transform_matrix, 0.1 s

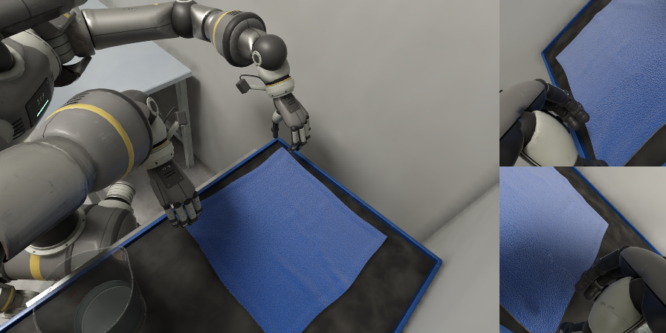R 525 -154 59, 0 0 -100, 67 -74 0, 34, tips 13 16 104, 18 63 105, 3 63 105, -10 63 102, -23 64 92. L 730 41 60, 0 0 -100, -67 74 0, 42, tips 12 -12 105, 18 -67 105, 3 -67 105, -10 -67 102, -23 -69 92. Camera 613 -451 562, 6 63 -78, 100 1 8
right matrix: 0.739 0.674 0.001 0.525 0.674 -0.739 -0.001 -0.154 0.000 0.001 -1.000 0.059; gripper: 0.034; thumb: 0.013 0.016 0.104; index: 0.018 0.063 0.105; middle: 0.003 0.063 0.105; ring: -0.010 0.063 0.102; little: -0.023 0.064 0.092
left matrix: -0.741 -0.672 0.002 0.730 -0.672 0.741 -0.001 0.041 -0.001 -0.002 -1.000 0.060; gripper: 0.042; thumb: 0.012 -0.012 0.105; index: 0.018 -0.067 0.105; middle: 0.003 -0.067 0.105; ring: -0.010 -0.067 0.102; little: -0.023 -0.069 0.092

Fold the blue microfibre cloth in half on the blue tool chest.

right matrix: 0.738 0.674 -0.001 0.526 0.674 -0.738 -0.001 -0.153 -0.002 0.001 -1.000 0.041; thumb: 0.013 0.016 0.105
left matrix: -0.741 -0.672 0.000 0.731 -0.672 0.741 0.000 0.043 0.000 0.000 -1.000 0.042; thumb: 0.012 -0.012 0.104
